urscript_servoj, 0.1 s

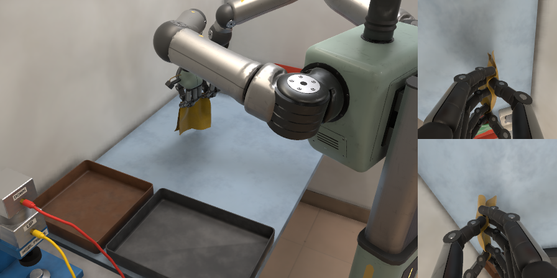R joints 110 8 -126 75 -54 18 -19, 661 -51 188, 18 6 -98, -98 0 -18, 0, tips 0 -11 144, 23 -6 144, 0 7 147, -23 -2 146. L joints 99 12 -107 70 -70 6 -30, 660 49 189, 17 -6 -98, 98 0 17, 1, tips 0 12 144, 23 5 144, 0 -7 148, -23 3 145. Torso joints 780. Base. Camera -369 875 933, 61 -55 -56, -67 -74 0
servoj([1.9116, 0.1357, -2.2070, 1.3169, -0.9463, 0.3186, -0.3319]) # right
rq_move(254) # right
set_thumb([0.000, -0.011, 0.144]) # right
set_index([0.023, -0.006, 0.144]) # right
set_middle([0.000, 0.007, 0.147]) # right
set_ring([-0.023, -0.002, 0.146]) # right
servoj([1.7325, 0.2026, -1.8661, 1.2291, -1.2301, 0.1125, -0.5203]) # left
rq_move(254) # left
set_thumb([0.000, 0.012, 0.144]) # left
set_index([0.023, 0.005, 0.144]) # left
set_middle([0.000, -0.007, 0.148]) # left
set_ring([-0.023, 0.003, 0.145]) # left
set_torso([0.780])
set_base([0.000, 0.000, 0.0000])

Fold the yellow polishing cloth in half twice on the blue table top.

servoj([1.9127, 0.1378, -2.2062, 1.3207, -0.9462, 0.3170, -0.3307]) # right
rq_move(255) # right
set_thumb([0.000, 0.000, 0.139]) # right
set_index([0.023, -0.007, 0.144]) # right
set_middle([0.000, -0.002, 0.144]) # right
set_ring([-0.023, -0.007, 0.144]) # right
servoj([1.7331, 0.2037, -1.8653, 1.2323, -1.2306, 0.1112, -0.5182]) # left
rq_move(255) # left
set_thumb([0.000, 0.001, 0.139]) # left
set_index([0.023, 0.006, 0.144]) # left
set_middle([0.000, 0.003, 0.144]) # left
set_ring([-0.023, 0.004, 0.144]) # left
set_base([-0.001, -0.001, 0.0023])
